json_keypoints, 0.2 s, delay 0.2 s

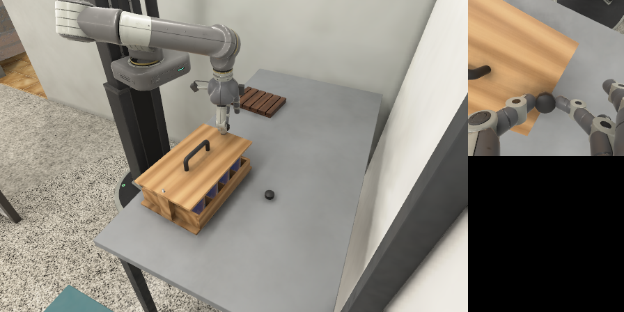R 554 -64 156, -2 3 -100, -54 84 3, 27, tips 0 -27 175, 30 92 177, 0 23 177, -30 95 177. Base. Camera 1117 -679 741, -49 57 -66, 76 65 0
{"arm": {"points": [556.4, -67.3, 275.7, 567.0, -83.7, 155.0, 541.7, -44.1, 156.6], "thumb": [0.0, -27.2, 174.9], "index": [30.3, 91.8, 177.1], "middle": [0.0, 23.2, 177.3], "ring": [-30.3, 94.6, 176.6]}, "base": [0.0, 0.0, 0.000]}

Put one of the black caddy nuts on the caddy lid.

{"arm": {"points": [554.8, -70.1, 269.0, 561.3, -80.1, 148.6, 544.3, -53.3, 149.6], "thumb": [0.0, -16.9, 171.8], "index": [30.3, 92.6, 177.5], "middle": [0.0, 9.2, 172.6], "ring": [-30.3, 94.4, 176.6]}}
